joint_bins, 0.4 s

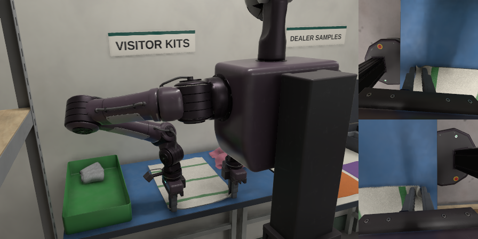R joints 94 2 -127 121 -56 -17 118, 248 -22 14, 4 0 -100, -100 8 -4, 13. L joints 79 63 -118 132 -62 -30 59, 265 220 14, 3 -1 -100, 100 -7 3, 15. Torso joints 750. Base. Camera -578 526 628, 88 -36 -30, -38 -92 -3

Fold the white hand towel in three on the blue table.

129 130 128 126 128 130 124 15 129 126 130 125 127 131 127 12 128 128 128 128
